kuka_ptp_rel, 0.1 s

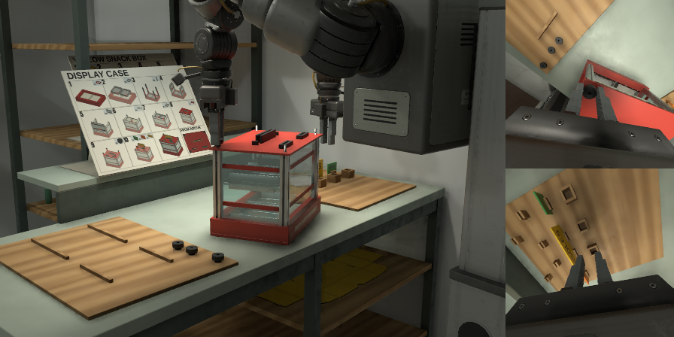R joints 100 24 -123 64 -68 21 41, 642 -318 147, 0 0 -100, -100 0 0, 20. L joints 121 25 -126 115 -59 16 37, 482 203 230, 0 0 -100, 65 -76 0, 24. Torso joints 806. Base. Camera -587 957 454, 76 -61 -22, -63 -78 0

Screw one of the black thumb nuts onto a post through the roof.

L: PTP_REL {A1 -0.69, A2 0.36, A3 1.10, A4 -0.06, A5 -1.13, A6 -0.29, A7 -9.06}
L: GRIP(19.3)
